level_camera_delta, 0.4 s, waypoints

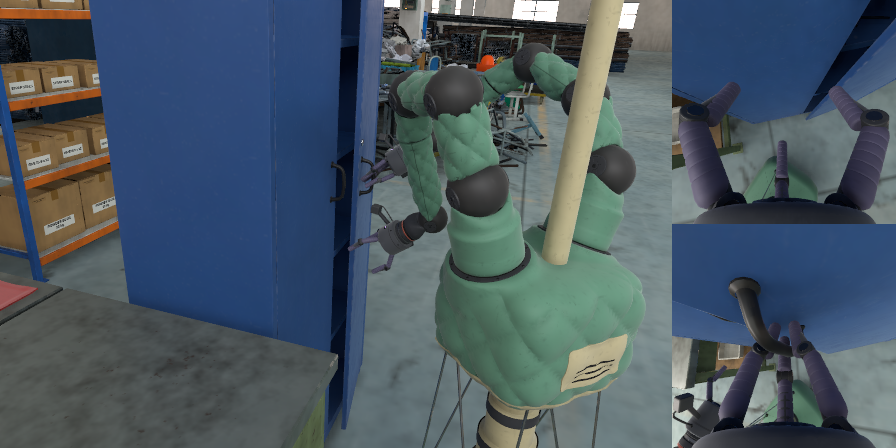R 110 476 1559, -82 57 4, 5 1 100, 17. L 97 624 1333, -68 62 39, 23 -33 92, 102. Camera 1517, 1 37 93, 100 -3 0

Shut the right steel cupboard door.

R443500510501500500483 L499501500500500500500
